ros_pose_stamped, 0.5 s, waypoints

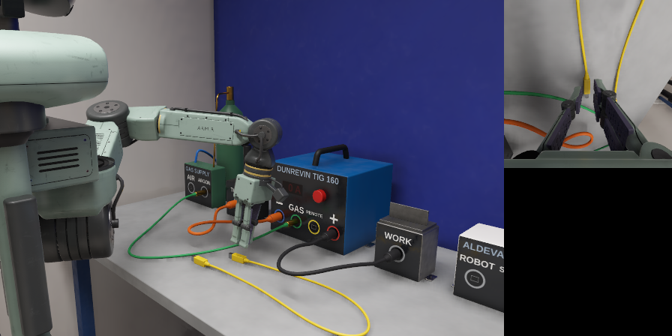R 617 18 64, -15 12 -98, -98 -16 13, 19. Base. Camera -45 -698 450, 67 70 -22, 72 -69 0
pose: {position: {x: 0.6166, y: 0.0185, z: 0.0638}, orientation: {x: 0.754, y: -0.650, z: -0.096, w: 0.004}}
gripper: {position: 0.0188}
base: {forward: 0.0000, left: 0.0000, turn_left: 0.000}

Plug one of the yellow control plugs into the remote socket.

pose: {position: {x: 0.6246, y: 0.0208, z: 0.0438}, orientation: {x: 0.742, y: -0.644, z: -0.136, w: 0.126}}
